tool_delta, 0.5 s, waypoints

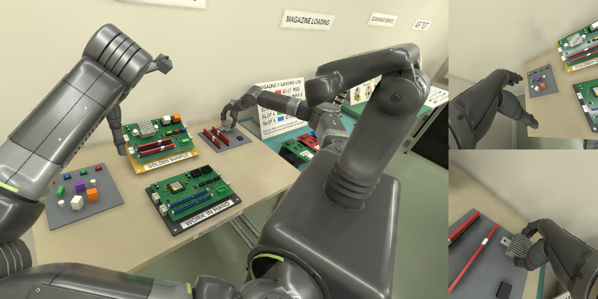R 118 590 1028, 0 100 0, -60 0 80, 47, tips 15 15 124, 24 77 125, 6 77 125, -9 40 58, -21 40 52. L -206 315 415, 0 100 0, 81 0 -58, 96, tips 15 12 123, 21 -106 124, 4 -106 125, -13 -107 122, -28 -104 102. Camera 638, 10 59 80, 99 -16 0

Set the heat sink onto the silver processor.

R570459428500499500485t501523496i499489498m500488497r499503498l500502499 L500500500
